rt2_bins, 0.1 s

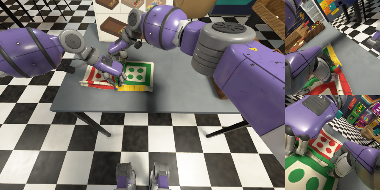R 597 116 16, 0 0 -100, 4 100 0, 9, tips 15 29 125, 24 51 126, 7 56 125, -10 41 66. L 473 117 16, 0 -1 -100, 3 100 -1, 12, tips 15 -31 125, 21 -59 126, 4 -58 125, -13 -49 122. Base. Head 0 60. Camera 175 0 428, 50 0 -87, 0 -100 0

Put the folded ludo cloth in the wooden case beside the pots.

0 128 128 128 128 128 128 255 128 129 128 128 128 128 128 127 128 128 128 128 128 128 128 128 128 128 250 128 127 128 128 129 128 128 129 128 128 128 128 128 128 128 128 128
